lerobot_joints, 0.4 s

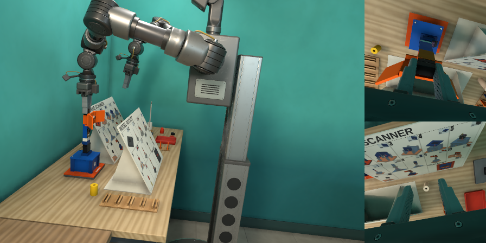R joints 120 38 -115 127 -70 3 -4, 477 -252 361, 21 1 -98, 1 -100 0, 42. L joints 107 11 -117 90 -66 17 -11, 553 112 284, 0 0 -100, 0 -100 0, 27. Torso joints 849. Base. Camera 120 1257 546, 2 -97 -23, -99 -4 10
{"right_j1.pos": 120.5, "right_j2.pos": 37.7, "right_j3.pos": -115.3, "right_j4.pos": 127.1, "right_j5.pos": -70.1, "right_j6.pos": 3.3, "right_j7.pos": -3.6, "right_grip.pos": 38, "left_j1.pos": 106.7, "left_j2.pos": 10.8, "left_j3.pos": -117.5, "left_j4.pos": 89.9, "left_j5.pos": -65.8, "left_j6.pos": 16.6, "left_j7.pos": -11.1, "left_grip.pos": 25, "t1.pos": 849.4, "forward.pos": 0.0, "left.pos": 0.0, "turn_left.pos": 0.0}

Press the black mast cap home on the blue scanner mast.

{"right_j1.pos": 120.5, "right_j2.pos": 37.7, "right_j3.pos": -115.3, "right_j4.pos": 127.2, "right_j5.pos": -70.1, "right_j6.pos": 3.3, "right_j7.pos": -3.6, "right_grip.pos": 38, "left_j1.pos": 106.1, "left_j2.pos": 10.7, "left_j3.pos": -117.6, "left_j4.pos": 89.8, "left_j5.pos": -65.6, "left_j6.pos": 16.1, "left_j7.pos": -10.9, "left_grip.pos": 0, "t1.pos": 849.4, "forward.pos": 0.0, "left.pos": 0.0, "turn_left.pos": 0.0}
